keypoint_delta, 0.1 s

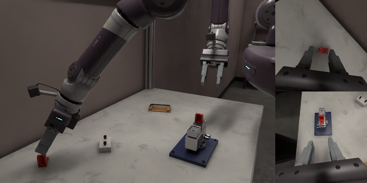R 260 191 748, -25 79 -56, -92 0 40, 41. L -253 309 525, -52 85 -8, -15 1 99, 44. Base. Camera 378, 0 29 96, 100 0 0

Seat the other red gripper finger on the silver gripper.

R500501500 L496518502500499481501499507 B500500500
